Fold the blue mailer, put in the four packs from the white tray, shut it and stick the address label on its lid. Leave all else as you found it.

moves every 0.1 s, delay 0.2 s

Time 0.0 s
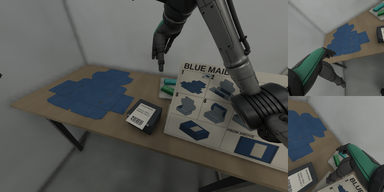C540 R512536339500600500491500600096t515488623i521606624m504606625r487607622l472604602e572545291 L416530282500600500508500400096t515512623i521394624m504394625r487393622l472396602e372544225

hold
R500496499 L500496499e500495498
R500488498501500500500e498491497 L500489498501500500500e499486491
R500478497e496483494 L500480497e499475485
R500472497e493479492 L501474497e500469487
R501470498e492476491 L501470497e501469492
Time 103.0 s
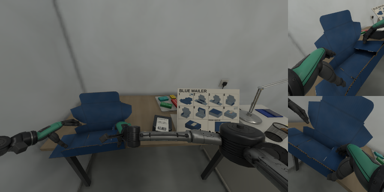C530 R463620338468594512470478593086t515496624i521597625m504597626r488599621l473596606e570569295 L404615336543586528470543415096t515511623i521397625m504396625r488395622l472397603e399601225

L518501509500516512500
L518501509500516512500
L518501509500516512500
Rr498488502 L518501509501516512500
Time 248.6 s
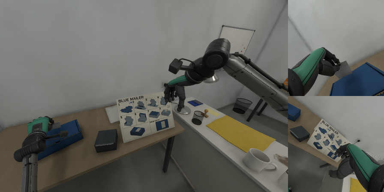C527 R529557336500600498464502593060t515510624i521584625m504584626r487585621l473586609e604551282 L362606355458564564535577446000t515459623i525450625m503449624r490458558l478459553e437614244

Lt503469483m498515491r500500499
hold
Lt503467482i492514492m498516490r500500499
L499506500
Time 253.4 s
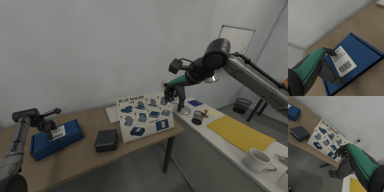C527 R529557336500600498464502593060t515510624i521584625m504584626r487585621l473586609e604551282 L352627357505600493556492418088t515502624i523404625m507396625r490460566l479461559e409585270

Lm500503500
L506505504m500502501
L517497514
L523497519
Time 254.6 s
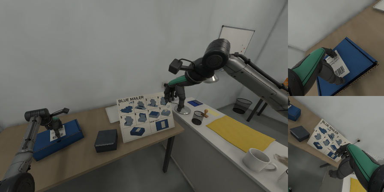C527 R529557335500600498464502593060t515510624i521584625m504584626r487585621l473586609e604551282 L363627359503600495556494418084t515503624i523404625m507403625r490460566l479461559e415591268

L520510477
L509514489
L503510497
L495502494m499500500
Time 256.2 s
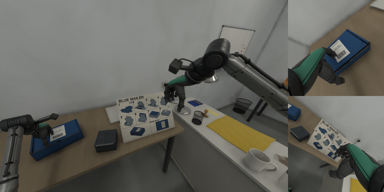C527 R529557336500600498464502593060t515510624i521584625m504584626r487585621l473586609e604551282 L363617340502600497557497418080t515501624i523406625m506405625r490460566l479461559e415602256

L484477457513500509500t500494500i500506500m500505500
L486482465510500507500t500494500i500506500m500505500
L493491481505500504500t500494500i500503500
Lt501484499i500507500m500508499r500499498l500500498
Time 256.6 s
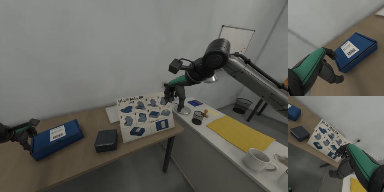C527 R529557336500600498464502593060t515510624i521584625m504584626r487585621l473586609e604551283 L358608326491599513556516419065t515493624i523414625m506413625r490460566l479461559e416609243

Lt500497500i500502500m500502500r500499500l501500500
Lt500502500i501500500
Li500497500r500500501l500500501
hold
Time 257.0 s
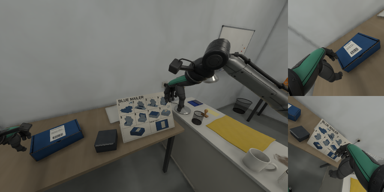C527 R529557336500600498464502593060t515510624i521584625m504584626r487585621l473586609e604551282 L357607324490598515556518419054t515486624i523418625m506417625r490459565l479461559e417610241

Li500499500
hold
hold
hold
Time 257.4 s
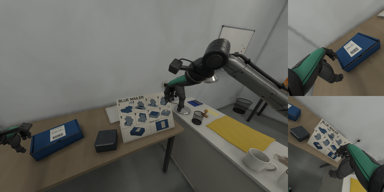C527 R529557336500600498464502593060t515510624i521584625m504584626r487585621l473586609e604551282 L357607324490598514556518419059t515490624i524416625m506416625r490460566l478461559e417610241

hold
hold
hold
hold
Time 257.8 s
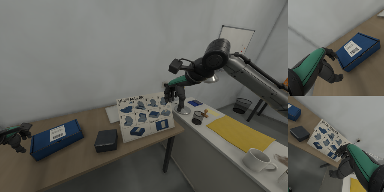C527 R529557336500600498464502593060t515510624i521584625m504584626r487585621l473586609e604551282 L357607324490598514556518419059t515490624i524416625m506416625r490460566l478461559e417610241

hold
hold
hold
hold
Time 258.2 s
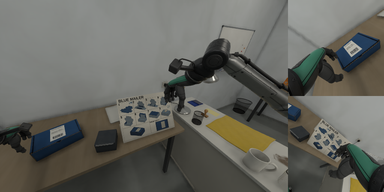C527 R529557336500600498464502593060t515510624i521584625m504584626r487585621l473586609e604551282 L357607324490598514556518419059t515490624i524416625m506416625r490460566l478461559e417610241

done
